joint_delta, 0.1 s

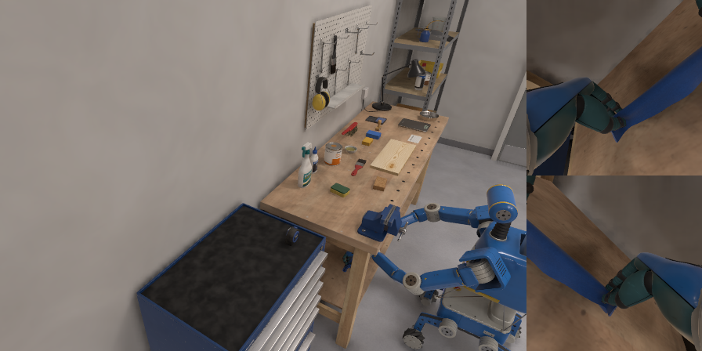R joints 65 30 -82 59 -146 41 -108, 746 -102 338, 14 1 -99, 99 1 14, 5, tips 16 32 126, 21 52 126, 4 52 127. L joints 48 22 -44 60 17 -50 47, 744 112 339, 13 0 -99, -99 -1 -13, 6, tips 16 -33 125, 22 -53 126, 4 -56 125. Torso joints 169. Base. Camera 307 1851 2059, 46 -71 -53, -84 -55 2

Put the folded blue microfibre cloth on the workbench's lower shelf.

R477489495488463486526495t500517495i500490496m501494497 L481499480495474526529494t501485496i499510496m500504499 T501 B500500500
